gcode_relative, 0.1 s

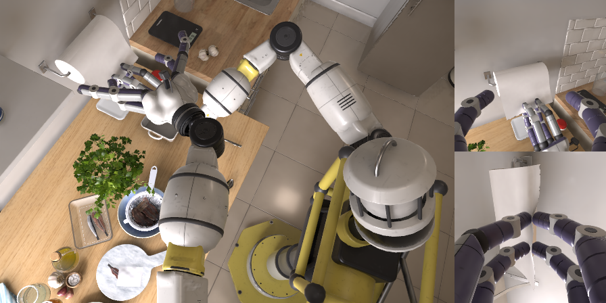R 980 -278 239, 94 -9 34, 33 -4 -94, 0, tips 29 -9 236, 29 16 236, -29 13 235, -29 -13 235. L 836 -181 496, 85 -50 -17, -50 -86 0, 202, tips 29 159 208, 29 -164 206, -29 -80 235, -29 80 235. Camera 462 322 1295, 4 -40 -91, -93 -34 11

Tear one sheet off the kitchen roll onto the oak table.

T1 M100 (middle) 0.0 -2.2 -0.5
T1 M100 (ring) 0.0 1.1 -0.5
